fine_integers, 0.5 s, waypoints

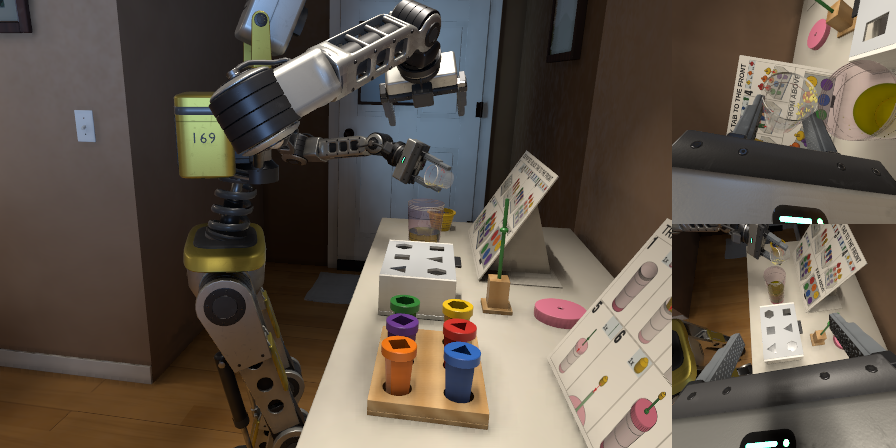R 327 -240 1211, 37 69 -63, 93 -34 17, 110. L 499 103 1026, 59 -74 -32, -32 14 -93, 48. Base. Camera 4 -1140 1274, 17 95 -27, 98 -18 1
32724,-23963,121149,-20272,-15446,-11106,11000,49946,10256,102561,-9515,21353,-16258,4844,0,0,0

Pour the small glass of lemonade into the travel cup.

32729,-23969,121150,-20270,-15441,-11101,11000,50532,11769,103020,-13622,22805,-16488,4000,-1,1,-1
